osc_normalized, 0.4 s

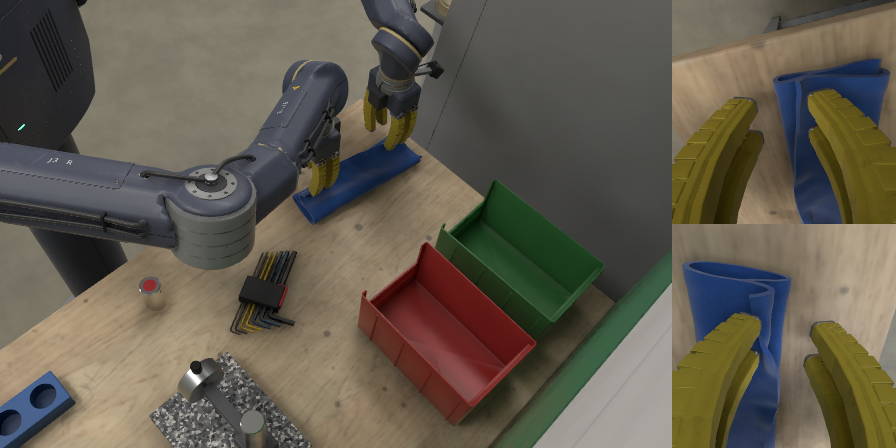R 472 184 934, 0 0 -100, -86 51 0, 36. L 564 345 935, 0 0 -100, 86 -51 0, 37. Camera 729 -487 1929, -15 51 -85, 93 37 6

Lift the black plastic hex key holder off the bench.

[-0.023, 0.015, -0.004, 0.000, 0.000, 0.000, 0.35, -0.023, 0.015, -0.001, 0.000, 0.000, 0.000, 0.34]
